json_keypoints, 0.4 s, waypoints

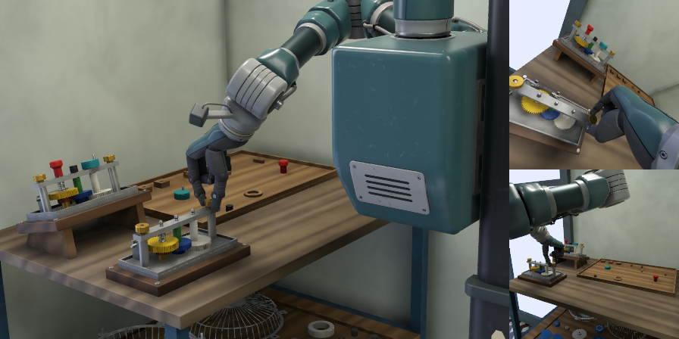R 445 -12 93, 0 0 -100, 99 -11 0, 8, tips 19 30 124, 16 61 125, 7 45 70, -10 41 62, -21 40 56. Camera -473 955 518, 62 -73 -27, -77 -64 -3
{"arm": {"points": [444.7, -11.8, 213.1, 431.2, -10.5, 93.1, 458.5, -13.5, 93.1], "thumb": [18.7, 30.3, 124.1], "index": [15.9, 61.1, 125.3], "middle": [6.6, 44.8, 70.0], "ring": [-9.7, 40.8, 62.3], "little": [-21.0, 40.5, 55.8]}}

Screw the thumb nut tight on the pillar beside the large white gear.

{"arm": {"points": [444.8, -14.5, 212.9, 431.3, -12.8, 92.9, 458.3, -16.1, 92.9], "thumb": [0.9, 31.7, 124.4], "index": [29.8, 59.2, 125.6], "middle": [6.6, 44.7, 69.1], "ring": [-9.8, 40.9, 61.8], "little": [-20.7, 40.4, 55.4]}}
